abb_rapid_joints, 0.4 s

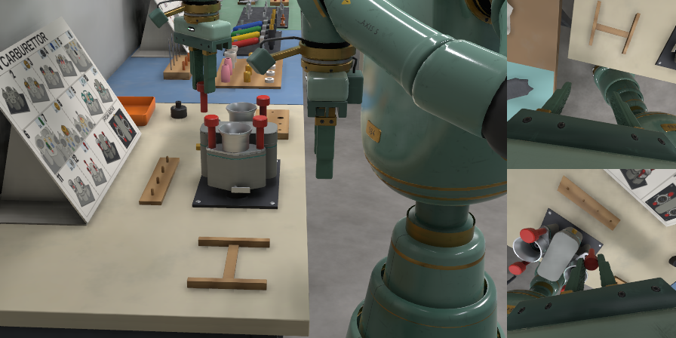R joints 113 42 -115 116 -109 86 -165, 417 -181 175, 0 0 -100, 51 -86 0, 23. L joints 65 61 -56 138 135 -134 106, 325 246 193, 0 0 -100, -28 -96 0, 72. Torso joints 372. Base. Camera 590 1008 529, -20 -89 -40, -98 22 -1
T_ROB_R: MoveAbsJ [113.3,42.0,-115.5,116.1,-108.6,85.8,-165.4], vmax, fine, tool0;
T_ROB_R: g_MoveTo 23.4;
T_ROB_L: MoveAbsJ [64.8,60.5,-55.7,137.9,134.7,-133.7,105.5], vmax, fine, tool0;
T_ROB_L: g_MoveTo 71.8;
Set_torso [372.4];
Set_base [0.0,0.0,0.0];

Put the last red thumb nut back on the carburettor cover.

T_ROB_R: MoveAbsJ [115.5,41.1,-119.0,120.5,-107.7,82.2,-172.1], vmax, fine, tool0;
T_ROB_R: g_MoveTo 17.6;
T_ROB_L: MoveAbsJ [63.7,60.5,-55.5,137.8,133.8,-133.4,105.0], vmax, fine, tool0;
Set_torso [375.9];
